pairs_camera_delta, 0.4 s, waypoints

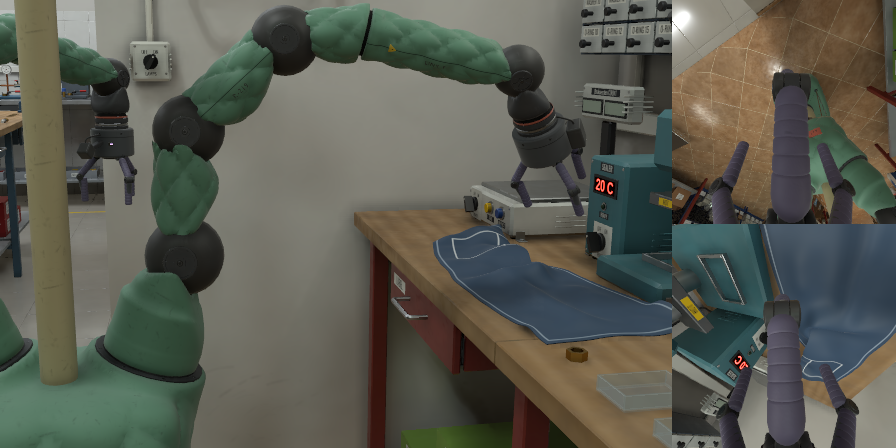R 371 -41 1336, 41 77 49, -66 62 -42, 102. L -444 -47 1648, -1 98 20, 98 -3 18, 102. Camera 1269, 1 -98 -21

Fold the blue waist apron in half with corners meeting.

R: position x=-49 y=-74 z=+158 rotation rx=+0.4 ry=+14.6 rz=+3.2 | L: position x=+0 y=+0 z=+0
